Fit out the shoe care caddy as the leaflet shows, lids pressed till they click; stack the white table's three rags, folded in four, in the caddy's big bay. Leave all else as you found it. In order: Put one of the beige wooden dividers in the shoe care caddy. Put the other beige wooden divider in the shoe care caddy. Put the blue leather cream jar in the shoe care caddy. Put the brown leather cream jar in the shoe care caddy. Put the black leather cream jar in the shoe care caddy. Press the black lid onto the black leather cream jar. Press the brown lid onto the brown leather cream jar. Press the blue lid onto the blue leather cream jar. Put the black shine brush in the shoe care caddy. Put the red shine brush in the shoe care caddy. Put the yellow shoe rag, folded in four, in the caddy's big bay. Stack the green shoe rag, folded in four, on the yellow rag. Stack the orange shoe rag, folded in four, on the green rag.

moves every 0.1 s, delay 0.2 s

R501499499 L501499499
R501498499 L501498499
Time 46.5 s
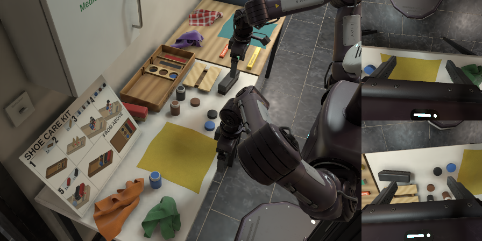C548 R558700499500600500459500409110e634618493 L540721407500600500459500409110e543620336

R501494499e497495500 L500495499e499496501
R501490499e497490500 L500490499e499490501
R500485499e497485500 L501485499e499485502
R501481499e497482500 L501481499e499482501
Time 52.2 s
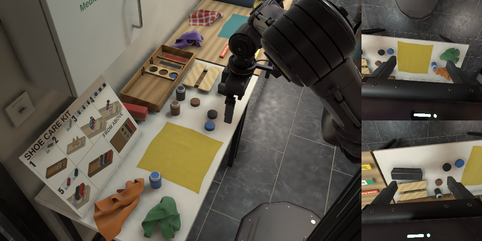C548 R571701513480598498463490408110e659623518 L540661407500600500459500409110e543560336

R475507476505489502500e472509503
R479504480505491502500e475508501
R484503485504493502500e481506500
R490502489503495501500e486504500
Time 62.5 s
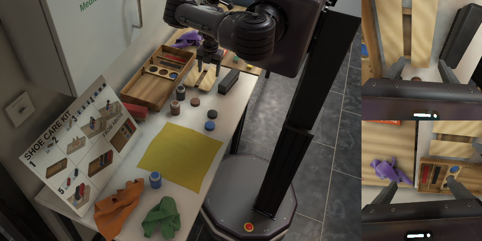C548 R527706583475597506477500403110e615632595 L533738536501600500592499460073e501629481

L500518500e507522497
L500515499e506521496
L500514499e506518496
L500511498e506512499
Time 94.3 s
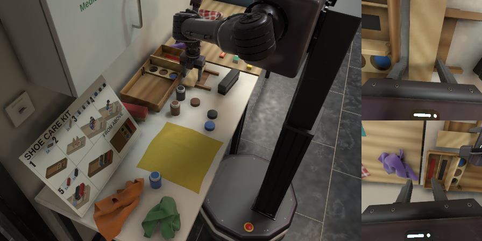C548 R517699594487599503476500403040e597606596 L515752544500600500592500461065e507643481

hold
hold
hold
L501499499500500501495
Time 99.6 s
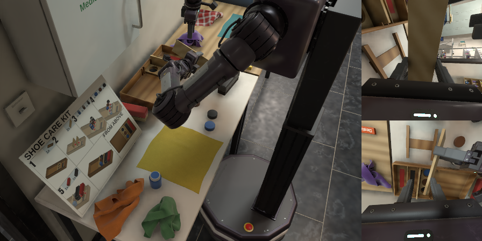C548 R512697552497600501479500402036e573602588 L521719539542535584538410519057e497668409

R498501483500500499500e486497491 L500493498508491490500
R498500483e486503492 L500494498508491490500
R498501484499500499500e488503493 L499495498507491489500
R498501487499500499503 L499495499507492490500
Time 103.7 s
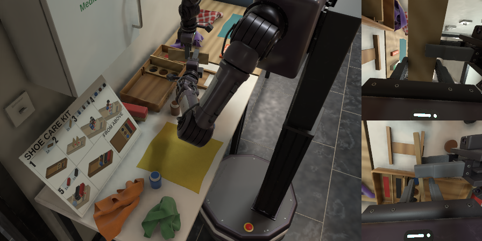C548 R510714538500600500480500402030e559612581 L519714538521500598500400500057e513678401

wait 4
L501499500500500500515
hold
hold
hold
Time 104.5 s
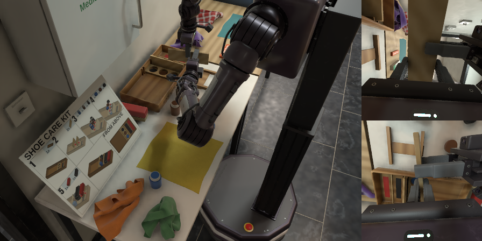C548 R510714538500600500480500402007e559612581 L519714538521500598500400500057e513678401

hold
hold
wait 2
L501500498
R501499500 L500500495
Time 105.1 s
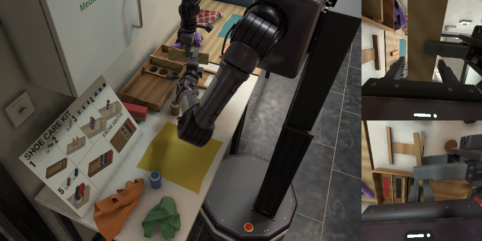C548 R510714538500600500480500402007e559612581 L519714538521500598500400500072e513678401

R501499501 L498499487
R501499503 L496499478
R501499505 L495500470
R502499506e501497500 L495500466499500501500
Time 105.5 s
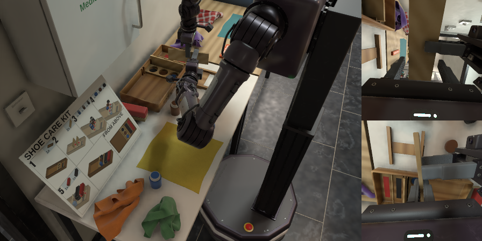C548 R510714538500600500480500402007e560612581 L518714534521500598500400500072e513677399

R502500507 L494500465497499502500
R501499508 L494500465494498503500
R499499508 L493500466490497504500
R497500508 L494502466487497505500
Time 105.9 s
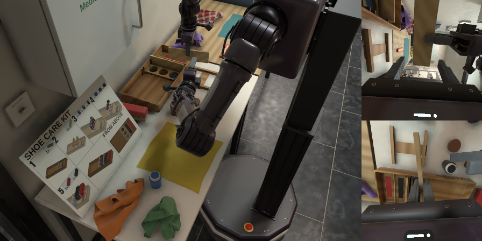C548 R510714541500600500480500402007e561611582 L515714519519505598502400504072e513670387

R494501507500502500500 L494502465486497506500
R490501505500503500500 L493501464486496506503
R486502503500503501500 L493501465487496506500
R483503502500504501500 L494502465487497506500
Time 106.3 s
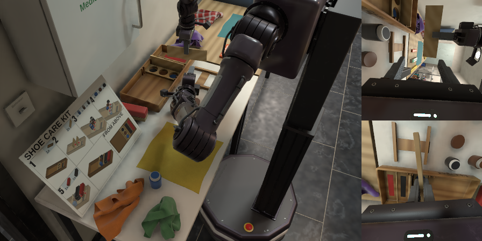C548 R508714544501600500478500403007e561611583 L512715503513526596509403524072e511657374

R482503503500504500500 L493501464486497506500
R482503503500504500500 L493501464486496506495
R481503502500504501500 L493501464486496506500
R481503502501505501500 L493501464486496506500
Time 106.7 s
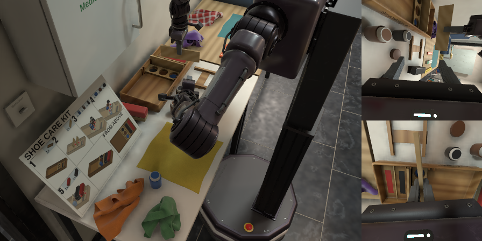C548 R500716546501600500472500404007e557613580 L508716487504546589516412545075e510640365

R482503503500505500500e486502487 L492502463486496506500
R482503503500504500500 L491504461486497506500
R482502503500504501500 L490506460486497506500
R483503502500504501500 L488507459486496506500
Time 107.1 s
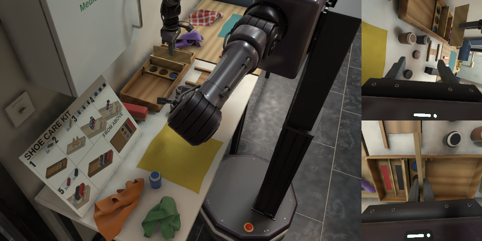C548 R490717547500600500465500406007e552615574 L504717470494564576520426564070e510623361

R484505502500503500500 L488507458486496506503
R487507501500502500500 L488507458486496506500
R490508501500502501500 L487506458486496506500
R493510500 L488506458486497506497
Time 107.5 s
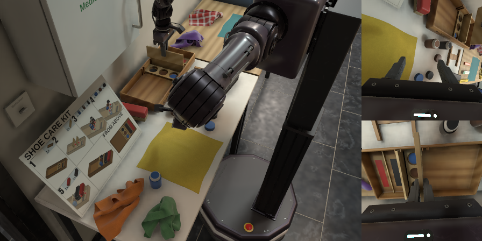C548 R482720547501600500461500408007e547617569 L498720451484578560522443579070e511608361

R495512500 L488506458486497506500
R496512499 L488506457486496506500
R496513499 L487506457486496506500
R496512499 L487505457486496506500
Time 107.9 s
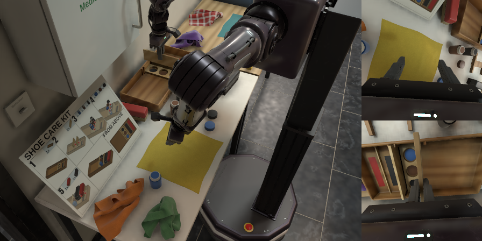C548 R479725547500600500459500409007e544621564 L492723432474587541522464591073e511599362

R497511500 L488505457486496506500
R497509500 L489505459486496506500
R498507500500501500500 L490504463487497505500
R499505499 L492503469490497504500
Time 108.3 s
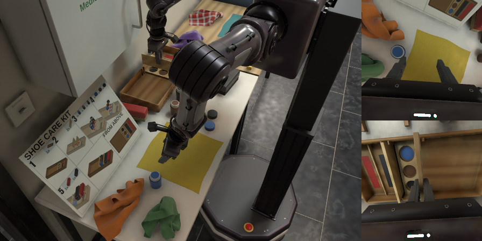C548 R476731547500600500459500409007e542625560 L486726413464591520518486597067e512594364

L495501481494498503503
R502500501 L498500492497499502500
L501499498
L502499500500500500495
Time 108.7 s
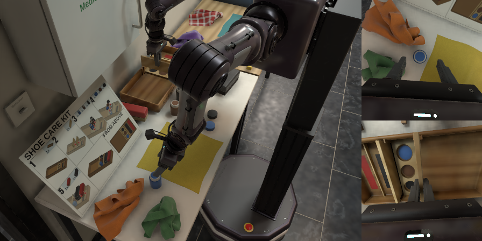C548 R475733547500600500459500409007e540627558 L482727401458591507515499599067e511593364

hold
hold
L501499500500500500505
hold
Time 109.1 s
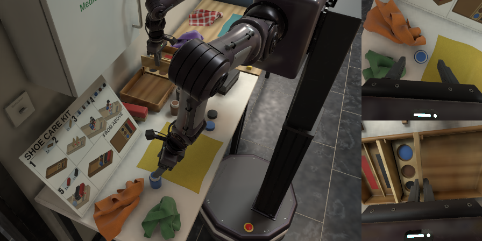C548 R475733547500600500459500409007e541628558 L482727401458591507515500599069e511593364

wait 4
L502499501
hold
R502498501 L502499501
hold
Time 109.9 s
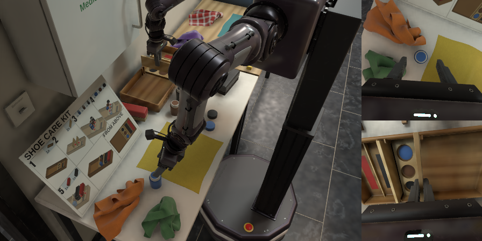C548 R475733547500600500459500409007e541628558 L482727401458591507515500599065e511593364

R502499500
hold
R502500500
R502501500
R502503500
R502504500
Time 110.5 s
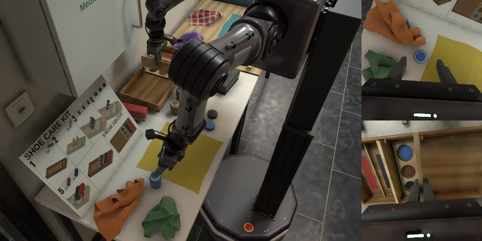C548 R476733547500600500459500409007e541627558 L482727401458591507515500599065e511593364

R503504500
R502503500
R502502500
R502502500
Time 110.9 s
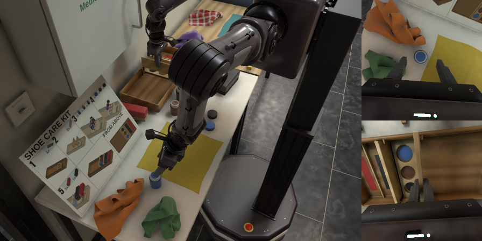C548 R476735547500600500459500409007e541629558 L482727401458591507515500599065e511593364

R502502500
R501502500
R501502501
R502503500
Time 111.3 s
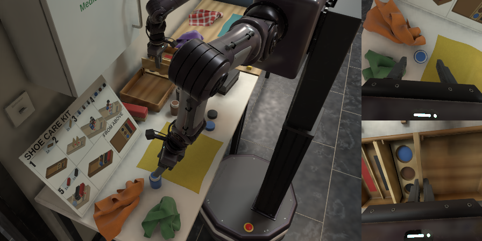C548 R476736547500600500459500409007e541630557 L482727401458591507515500599065e511593364

R502504500
R502499500500500500500
R502498500501500501500
hold
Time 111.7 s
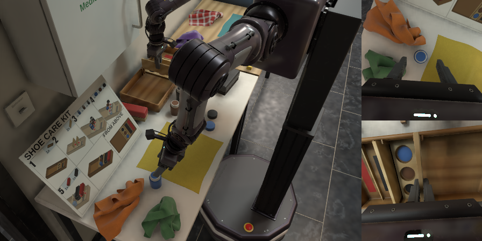C548 R476737547501600500459500409007e540631556 L482727401458591507515500599065e511593364

hold
hold
hold
hold
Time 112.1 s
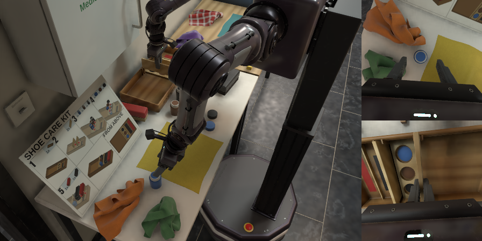C548 R476737547500600500458501409007e540630556 L482727401458591507515500599065e511593364

hold
R502499500500499501500
R501499501
hold
R501501500
R502502500
R502502500
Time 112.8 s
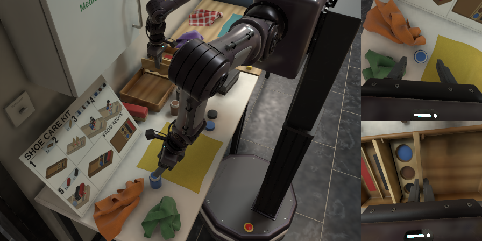C548 R476736547500600500459500409007e540630557 L482727401458591507515500599065e511593364

R502502500
R501502500
R501502501
R502502501
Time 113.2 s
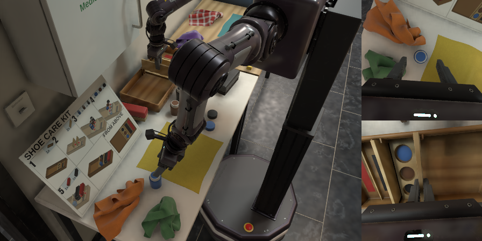C548 R476738547500600500459500409007e540631556 L482727401458591507515500599065e511593364

R502503500
R502504500
R502504500
R502504500
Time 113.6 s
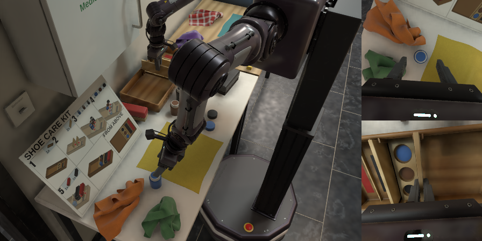C548 R475739547500600500459500409007e540632556 L482727401458591507515500599065e511593364

R502504500
R502504500
R501504501
R501504501
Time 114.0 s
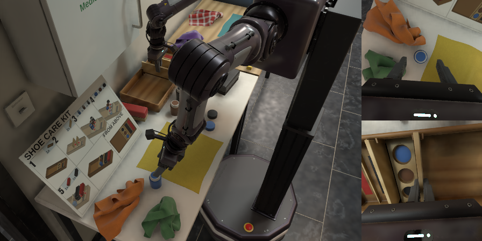C548 R476742547500600500459500409007e540634554 L482727401458591507515500599065e511593364

R502504500
R502504500
R502503500
R502503500
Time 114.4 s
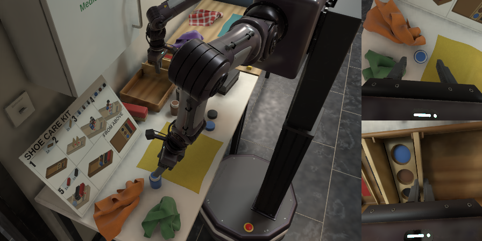C548 R475744547500600500459500409007e540636553 L482727401458591507515500599065e511593364

R502504500
R502504500
R502504500
R502503500
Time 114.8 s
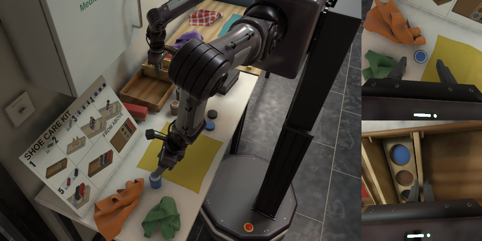C548 R475746547500600501459500409007e540637551 L482727401458591507515500599065e511593364

R502499500
hold
hold
hold
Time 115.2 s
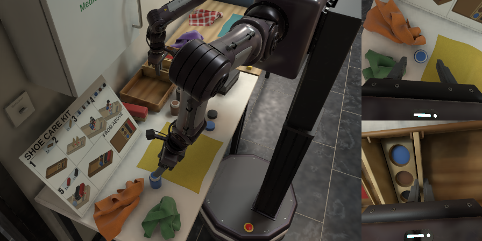C548 R476747547500600501459500409007e540638551 L482727401458591507515500599065e511593364

hold
hold
R502499500499500500515
hold
hold
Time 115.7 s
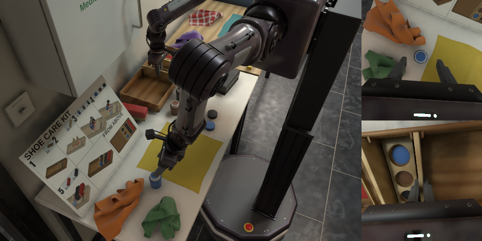C548 R475747547500600500459500409007e540638551 L482727401458591507515500599065e511593364

hold
hold
R502499501
hold
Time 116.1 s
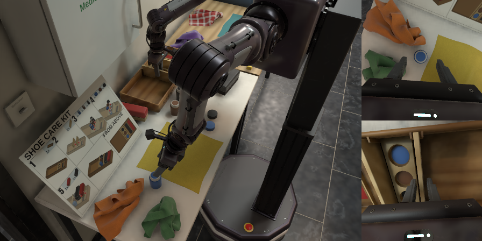C548 R475747547500600500459500409022e540638551 L482727401458591507515500599065e511593364

hold
R502498500
R502495500 L501500500500500500503
R502488500 L501502500
R502482501 L501505501
R502477500 L500508500500500500495
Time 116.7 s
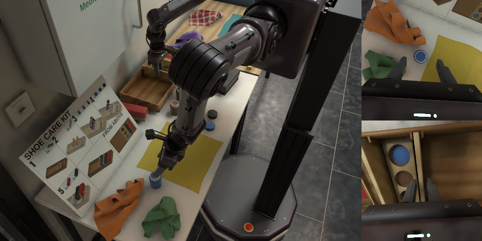C548 R475746547500600500459500409022e540637551 L482727401458591507515500599065e511593364

R503474501500500500505 L499510500
R506474504 L499511500
R511475509500500500508 L500511500
R517478517 L500511500
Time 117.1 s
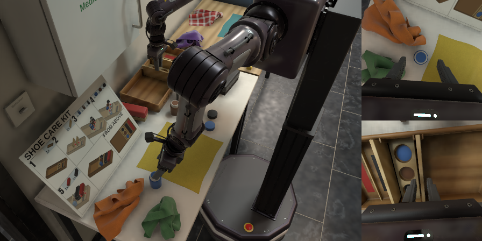C548 R476737547500600500459500409022e541631557 L481731401458591507515499599068e511597363

R521481523500500500511e515482525 L500510501500500501496
R523481525e517482525 L499510500
R525482525500500500505 L499510500500500500500
R525483525 L499509500
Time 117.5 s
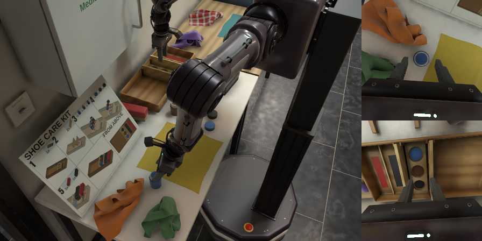C548 R482727554499600500459500409035e547623569 L480736401458591507515500599058e510603362

R526485525500500499503 L499508500
R528487525500499499500 L500507501
R530491524500498500503 L500506501500500500503
R531492524500498500500 L500506500
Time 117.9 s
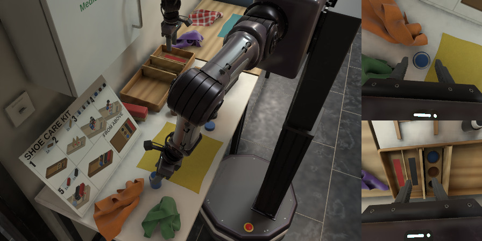C548 R492719565499600500459500409043e558617580 L479741401458591507515499599058e510608361

R532493524500498500503e528492516 L500507500
R531493524500498500500e528490514 L499507500
R531493523500498499503 L499507501500500500503
R532493523500497499500 L499506501500500500495
